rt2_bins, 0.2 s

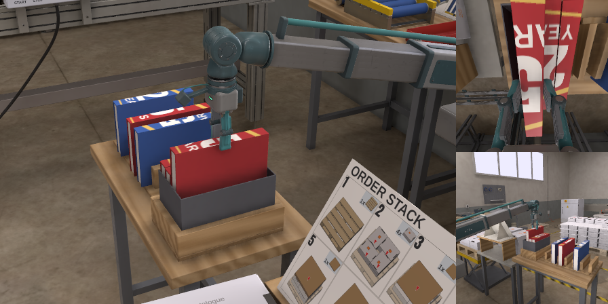R 848 -109 247, 1 0 -100, 0 -100 0, 34. Camera 1401 1028 935, -39 -78 -50, -90 45 1

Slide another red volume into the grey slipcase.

0 128 128 106 127 129 128 255
